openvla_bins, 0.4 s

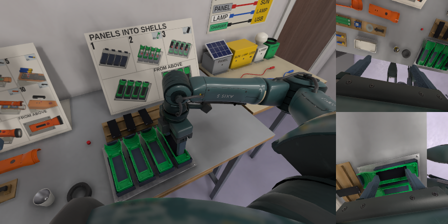R 19 92 515, 0 70 71, 44 64 -63, 71. L -344 71 254, 0 70 72, 90 -32 31, 110. Base. Head -26 46. Camera 476, 0 -70 -72

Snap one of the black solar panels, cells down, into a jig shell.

129 132 132 128 128 128 139 128 128 128 128 128 128 255 128 128 128 128 128
